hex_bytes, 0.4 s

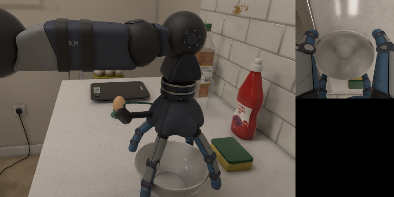R 58 310 382, 0 100 0, 54 0 84, 150, tips 0 -90 144, 92 0 143, 0 91 144, -91 0 143. Base. Camera 1281, 2 41 91, 100 -4 0

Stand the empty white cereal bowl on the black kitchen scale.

80080080080080080011980084C80073A80080C800784809822800809800800800
